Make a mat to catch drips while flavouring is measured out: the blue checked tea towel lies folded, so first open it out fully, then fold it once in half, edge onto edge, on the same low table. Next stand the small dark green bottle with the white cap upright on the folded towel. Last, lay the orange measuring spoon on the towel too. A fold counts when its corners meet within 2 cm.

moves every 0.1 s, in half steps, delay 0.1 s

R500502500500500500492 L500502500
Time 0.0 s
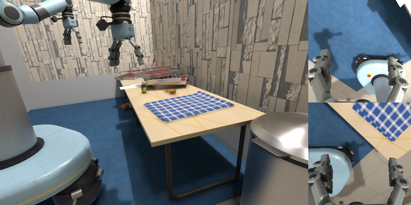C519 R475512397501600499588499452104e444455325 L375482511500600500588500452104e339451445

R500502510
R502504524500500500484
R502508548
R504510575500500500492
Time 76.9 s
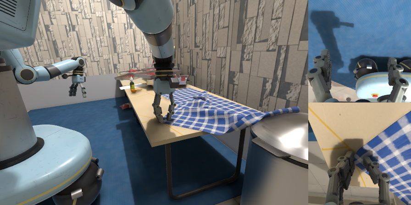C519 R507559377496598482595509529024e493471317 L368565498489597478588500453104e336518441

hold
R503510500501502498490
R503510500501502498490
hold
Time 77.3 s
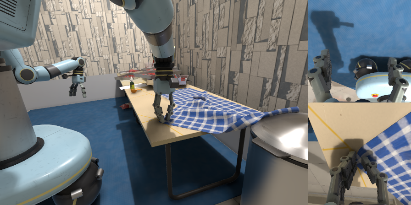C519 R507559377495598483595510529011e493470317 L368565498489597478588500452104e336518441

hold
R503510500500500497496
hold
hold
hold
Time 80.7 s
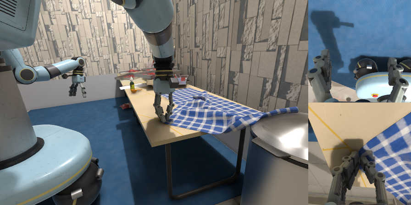C519 R507559377496598483595509529000e493470317 L368565498489597478588500453104e336518441

R503510500
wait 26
R503508500
R503502500498500496500
R504494498496498492500
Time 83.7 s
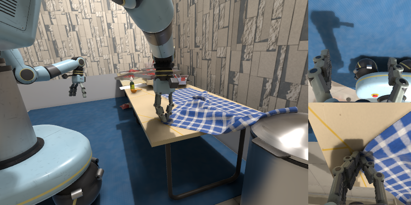C519 R507559377496598483595509528000e493470317 L368565498489597478588500453104e336518441

R503480500492498487500
R501470498491498486500
R501474498491498488500
R501484498493498492500
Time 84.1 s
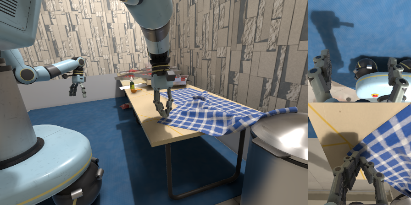C519 R508554377505597478595502530000e494469317 L368565498489597478588500452104e336518441

R502494501496500495500
hold
R500502500
hold
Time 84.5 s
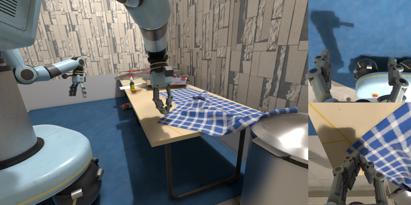C519 R508553377508597475595500530000e494469317 L368565498489597478588500452104e336518441

R500500500 L500500500
R500490503e504484501 L500488503e502488501
R500474503501500498500e495478496 L502472504e503470502
R500460503e490474493 L502458504e502456501
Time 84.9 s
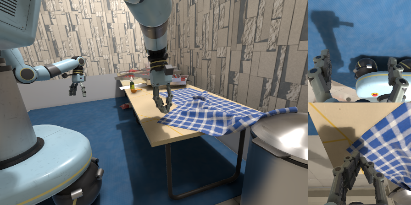C519 R508551377508597476595500530000e495468317 L368563498489597479588500453104e336517441

R500460500e486474492 L500458500e501452498
R500470497499500502500e479488495 L498470496e498456496
R498486496e482498497 Le498472496
R497500498e494500498 L498502496
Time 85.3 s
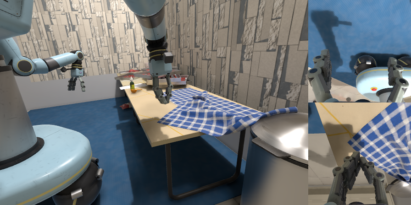C519 R508543377508597476595499530000e491464316 L368555499489597479588500452104e337508442

hold
hold
hold
R497506500504500501519
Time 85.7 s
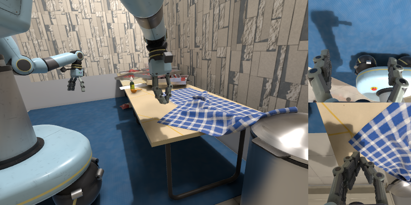C519 R508543376508597475595500530000e490465316 L368555498489597478588500452104e336506441

R493514500509500502537
R488524496515500503500
R484532495522500504540
R481534496526500505540
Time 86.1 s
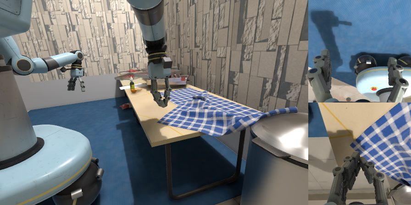C519 R506545376507598481595499530000e491461314 L368555498489597478588500452104e336506441

R478532496525500506540
R482526497519500504500
R488518499513498502500
hold
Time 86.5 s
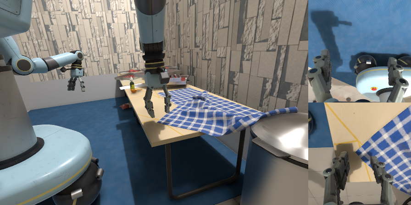C519 R502552375504600499595497530046e495449312 L368555498489597478588500453104e336506441

R499504502502500501500
hold
hold
R505508504500502500500
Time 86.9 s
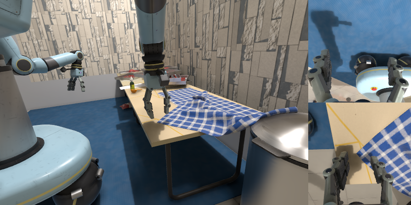C519 R502552375503600501595497530046e496447312 L368555498489597478588500453104e336506441

R510514507501506498500
R511522508501508498500
R508528509500506500500
R504528505500504500500
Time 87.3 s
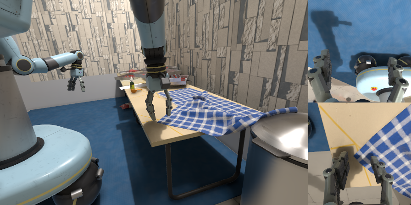C519 R504555376503600501596497526046e492454310 L368555498489597478588500452104e336506441

R500520503
R500510500
hold
hold
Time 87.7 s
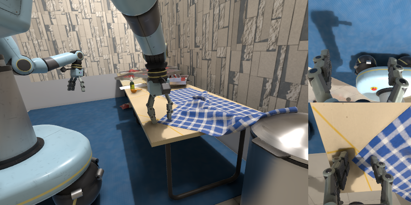C519 R504558376503600501597497525046e486462309 L368555498489597478588500453104e336506441

hold
R499516502
R497526500
R497520500
R500518500
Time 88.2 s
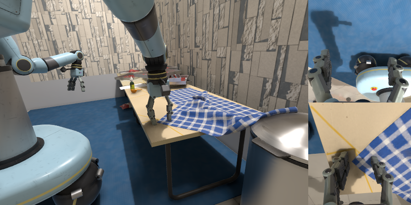C519 R504560376503600501597497525046e484465309 L368555498489597479588500452104e336506441

hold
hold
R500514500
R500510500
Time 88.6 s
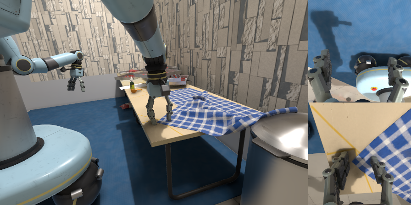C519 R504560376503600500597497525046e484465309 L368556498489597478588499453104e336506441

R504508501
R506508502501500498493
R509508502
R510508503501500498487
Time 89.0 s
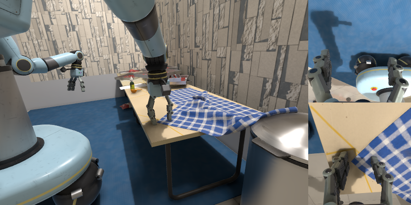C519 R504560376503600500597497525046e485464309 L368555498489597478588500453104e336506441

R512508504
R510510503501500498490
R510510503501500498490
R509510502503500500490
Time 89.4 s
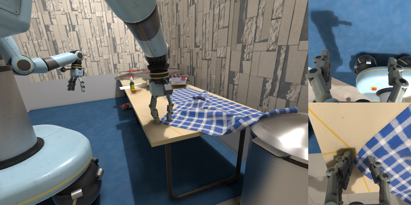C519 R506559377503600500597497525028e485465310 L368555498489597478588500452104e336506441

R509510502
R509510502500500500493
R510510503
R507510500500500500494
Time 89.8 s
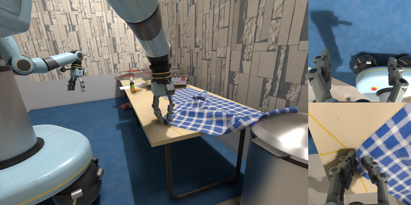C519 R507560377503600501597497525017e485465311 L368555498489597478588500452104e336506441

R509510502
R507510500
R506510499501498498495
hold
